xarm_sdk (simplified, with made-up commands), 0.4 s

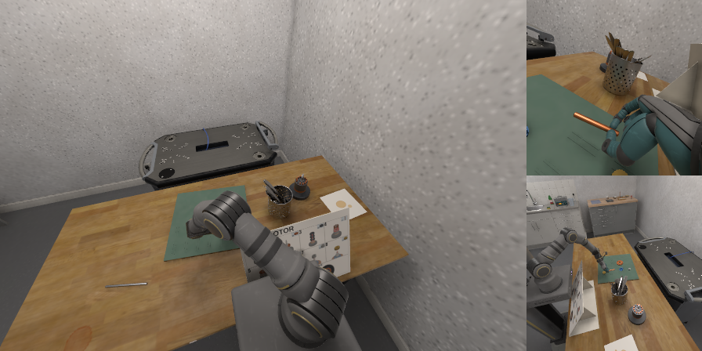R 479 149 65, 43 -10 -90, -9 -99 6, 0, tips 15 31 90, 16 46 92, 6 38 53. Base. Camera 17 136 816, 67 -21 -71, -30 -95 0
arm.set_servo_cartesian([479.0, 149.3, 65.2, 175.9, -25.6, -3.3])
arm.set_gripper_position(0)
arm.move_thumb(14.7, 30.9, 90.3)
arm.move_index(16.4, 46.3, 92.0)
arm.move_middle(5.6, 37.6, 52.6)
base.move(0.0, 0.0, 0.0)

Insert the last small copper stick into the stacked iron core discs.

arm.set_servo_cartesian([516.5, 72.9, 137.0, 167.6, -23.0, 16.8])
arm.move_thumb(16.7, 35.9, 88.3)
arm.move_index(16.9, 41.3, 89.5)
arm.move_middle(5.6, 37.7, 52.6)
